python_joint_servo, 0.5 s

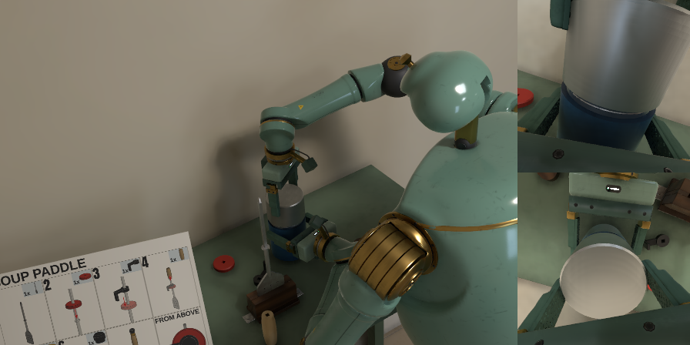R joints 110 0 -108 68 -102 92 -161, 542 32 164, 1 0 -100, -32 95 0, 91. L joints 31 15 -65 99 -37 -76 -76, 547 32 78, 100 -3 -8, -3 -100 0, 91. Torso joints 265. Base. Camera -437 948 1223, 61 -53 -59, -71 -70 -10
right.servo_j([1.925, -0.002, -1.878, 1.192, -1.782, 1.612, -2.805])
right.gripper.move(0.091)
left.servo_j([0.549, 0.257, -1.138, 1.726, -0.642, -1.326, -1.319])
left.gripper.move(0.091)
torso.move(0.265)
base.move(0.000, 0.000, 0.000)

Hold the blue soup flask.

right.servo_j([1.921, -0.003, -1.879, 1.191, -1.783, 1.609, -2.803])
right.gripper.move(0.072)
left.servo_j([0.548, 0.257, -1.138, 1.726, -0.642, -1.326, -1.317])
left.gripper.move(0.072)
